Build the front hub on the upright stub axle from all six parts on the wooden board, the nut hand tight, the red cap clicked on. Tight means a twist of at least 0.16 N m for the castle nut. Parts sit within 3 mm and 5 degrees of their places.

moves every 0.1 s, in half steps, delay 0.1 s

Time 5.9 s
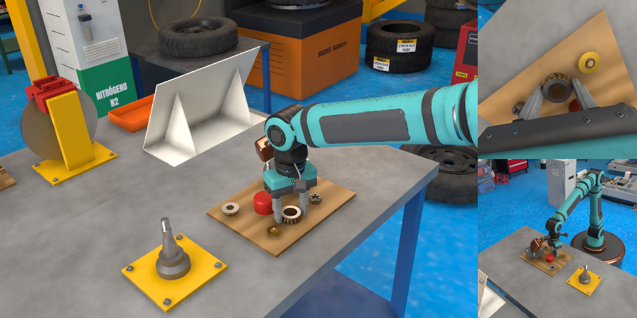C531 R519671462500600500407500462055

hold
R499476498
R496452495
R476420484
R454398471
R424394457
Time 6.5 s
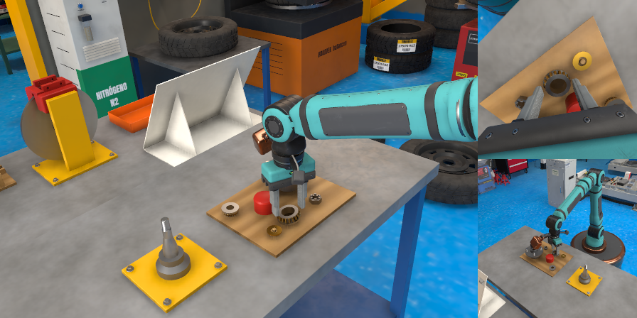C531 R517663461500600500407500462055

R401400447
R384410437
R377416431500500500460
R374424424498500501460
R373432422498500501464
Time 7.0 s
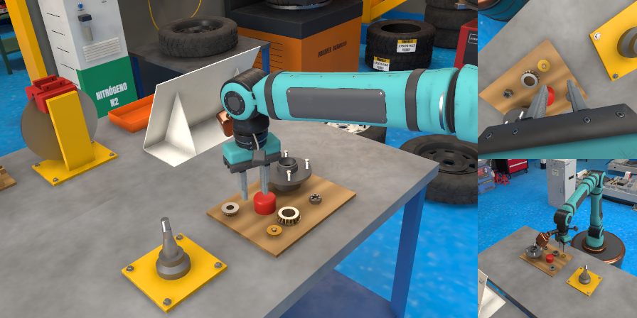C531 R497644450500600500407500462026

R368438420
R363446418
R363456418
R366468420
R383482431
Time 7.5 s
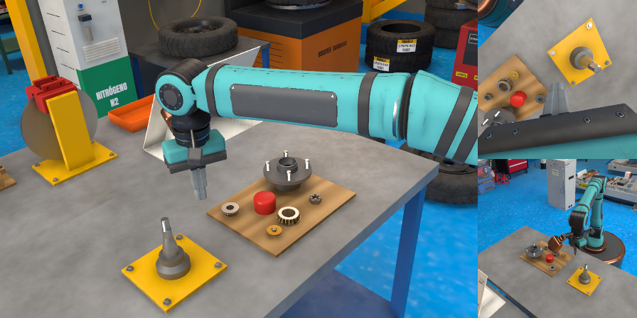C531 R470634434500600500407500462000

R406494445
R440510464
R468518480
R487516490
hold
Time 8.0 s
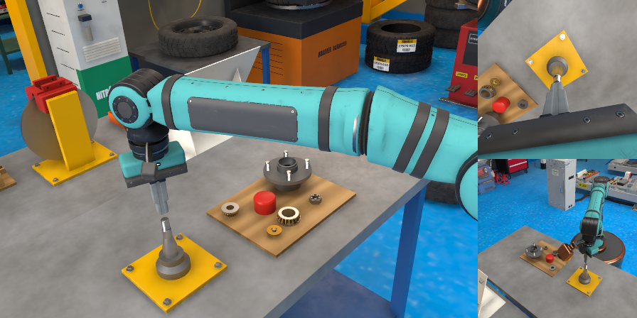C531 R454634425500600500407500462000

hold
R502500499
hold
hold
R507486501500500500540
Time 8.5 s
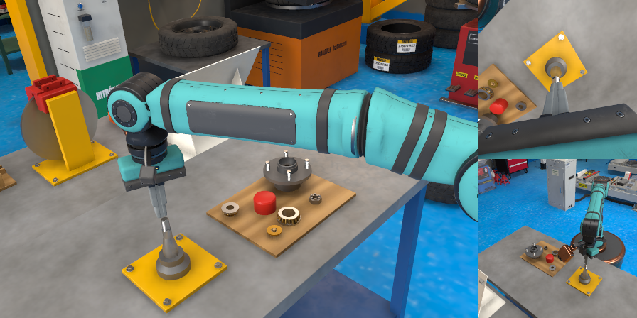C531 R454636425500600499407500462000

R513478506500500500540
R535478516501502502540
R559486528501504502540
R587500544500506500532
R608510558500506500500
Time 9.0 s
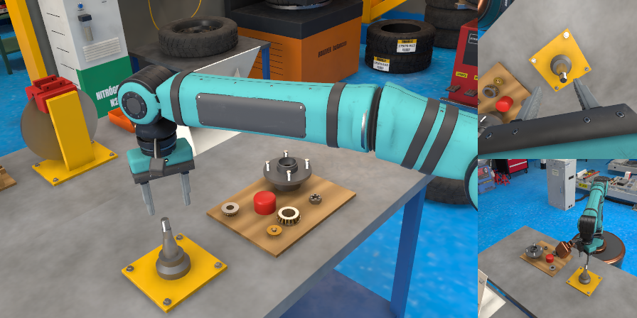C531 R459633428499600500407499464069

R623520569500508500500
R629526573500508500500
R631532574502510499500
R633538573502510499500
R635544572502512499500
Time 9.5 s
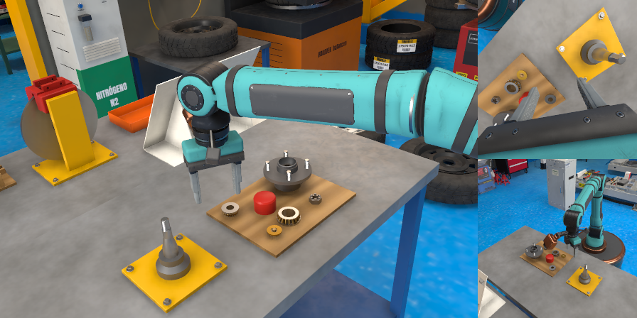C531 R483638442499600499405499469072

R634550571502512499500
R631560568502512499500
R625568564500510500500
R611574556500508500500
R593574549500506500500
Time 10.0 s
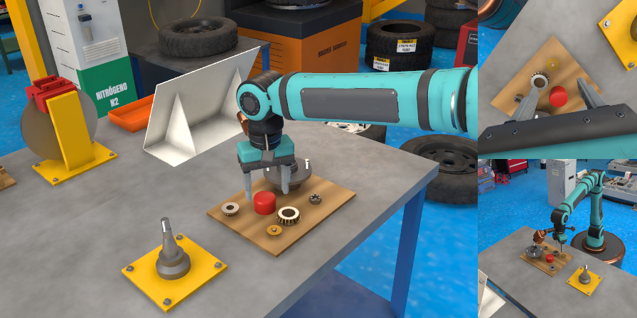C531 R508650455499600499403499476072

R563566533502504499500
R535554518
R516534508
hold
hold
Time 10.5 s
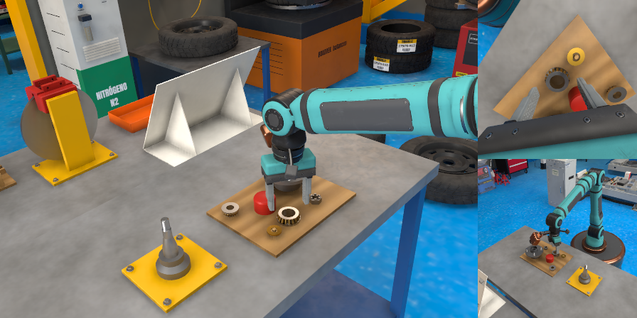C531 R518662461499600500402499479072

R502500499
hold
hold
R500518500
R498536501
R498548501
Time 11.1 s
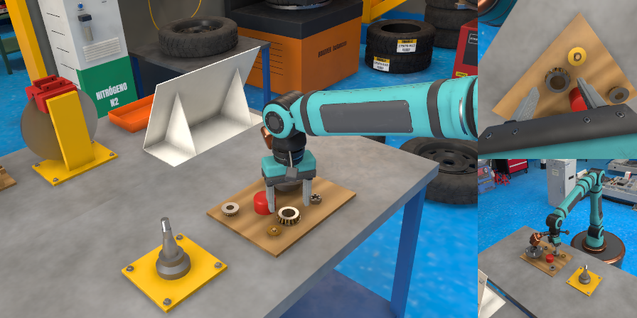C531 R518664461499600500402499479072

R499546498
R501530497
hold
hold
hold
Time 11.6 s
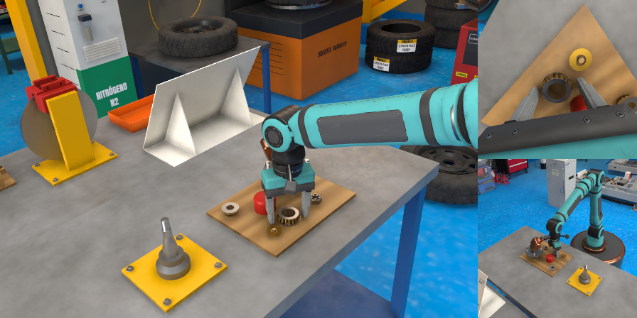C531 R518671461500600500402500479072

hold
R502498499500500500460
R502498499500500500460
R502498499500500500460
R502498499500500500490
R502498499500500500490
R502498499500500500490
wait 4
R502474499
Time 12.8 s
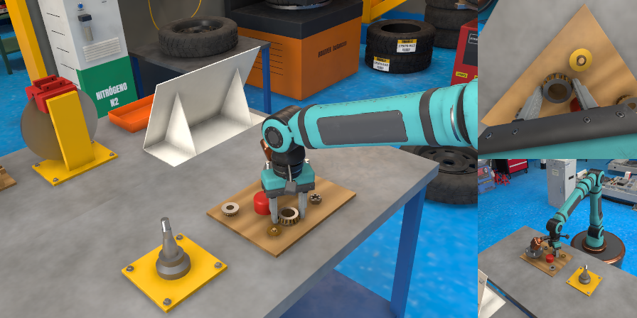C531 R518671461500600500402500479055

R497450499
R484414492
R466390479
R438378465
R417380450
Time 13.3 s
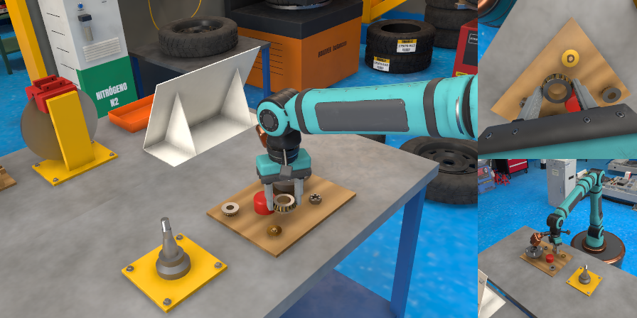C531 R514658459500600500402500479055

R395392439
R383404431
R374418424
R368432420
R363444418
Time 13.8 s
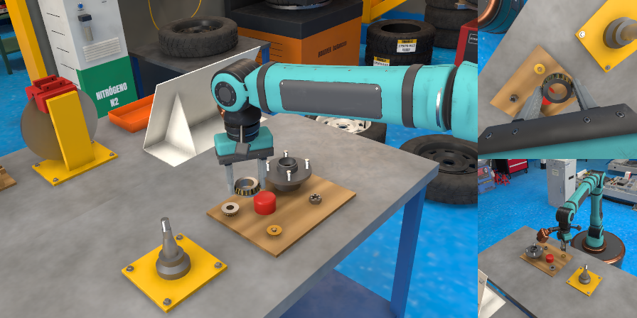C531 R493639447500600500402500479055

R358454417
R357464418
R362476420
R379490430
R403504442
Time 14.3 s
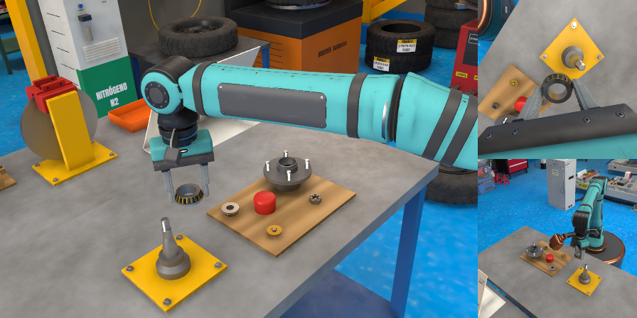C531 R465631431500600500402500479055

R437518463
R468524479
R488520492
R498510496
hold
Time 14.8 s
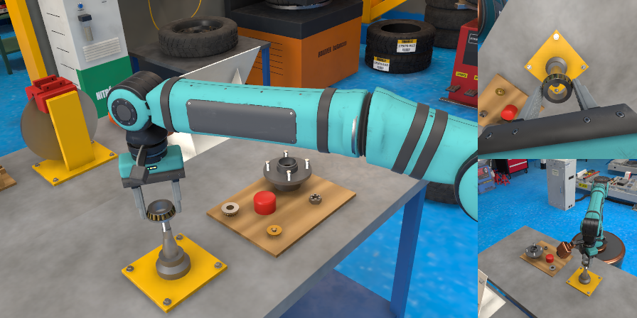C531 R454635425500600500402500479055

hold
hold
R504514500
R505534502
R508560503
R508574503
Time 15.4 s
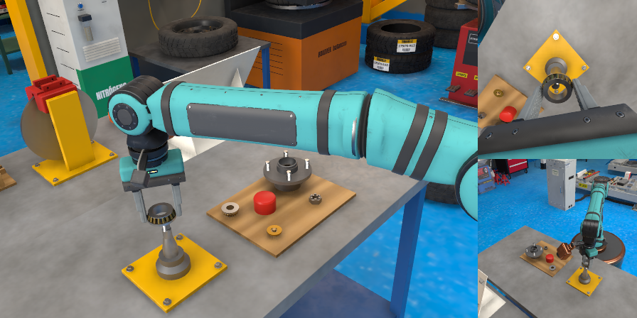C531 R454638425500600500402500479055

R508582503
R507582501
R506570500
R504554498
R503538497
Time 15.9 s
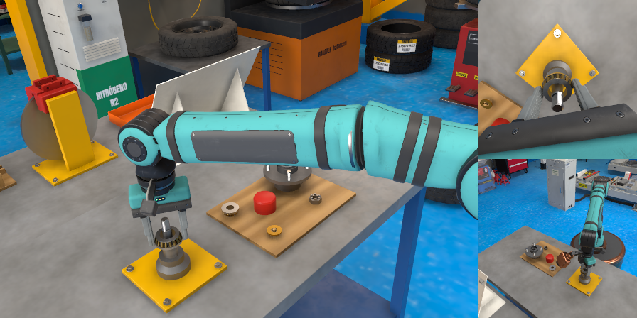C531 R455654425500600500402500479055

R501528497
hold
hold
hold
hold
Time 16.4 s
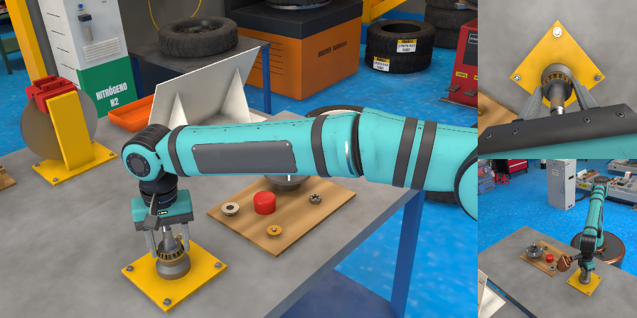C531 R455660425500600500402500479055

R502498499500500500517
hold
hold
hold
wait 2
R502476499
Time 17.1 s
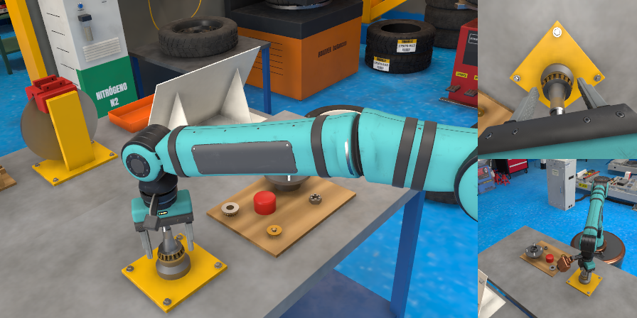C531 R455660425500600500402500479072

R502450499
R504412498
R506386500
R510378504
R517384515500496500500
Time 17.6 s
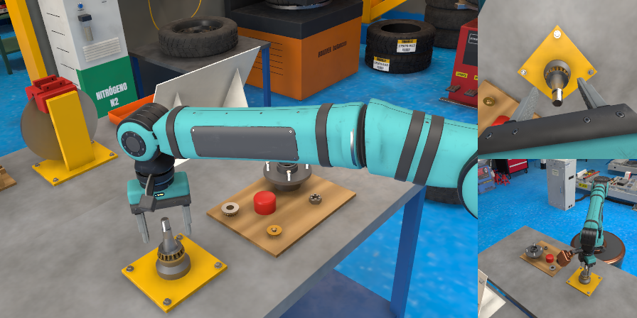C531 R455647425500600500402500479072

R537402537500494500500
R557418561500492500500
R581438588500490500500
R597454605500488500500
R607474614500488500500
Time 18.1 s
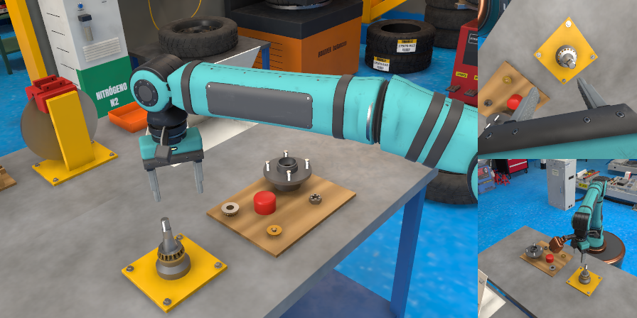C531 R462631434500600500403500475072

R612490616500486500500
R613502618500486500500
R615508618500486500500
R615518618502486499500
R616524617502486499500
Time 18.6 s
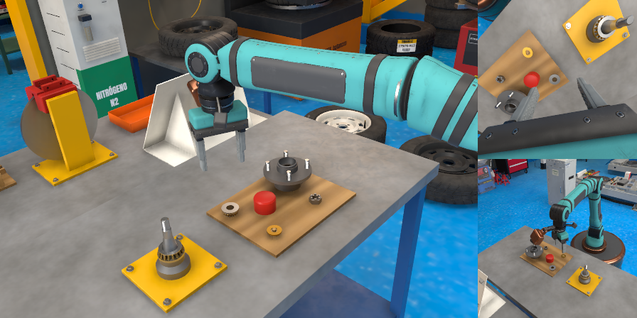C531 R485629459499600499406499465072

R616528617502486499500
R615532618502486499500
R612538616502486499500
R609544615502488499500
R598552603502488499500
